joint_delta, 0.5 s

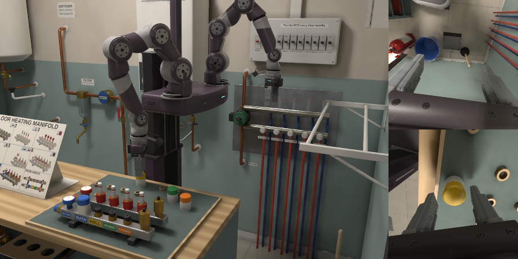R joints 118 33 61 108 0 -22 36, -21 -342 936, 0 0 -100, 45 -89 0, 57. L joints 15 1 33 119 0 26 -15, 322 257 1154, 0 0 -100, 0 100 0, 94. Torso joints 912. Base. Camera 847 -1416 1505, -48 83 -28, 87 50 0

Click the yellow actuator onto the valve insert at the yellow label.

R498549509452500490501466 L500500500500500500501500 B500500500
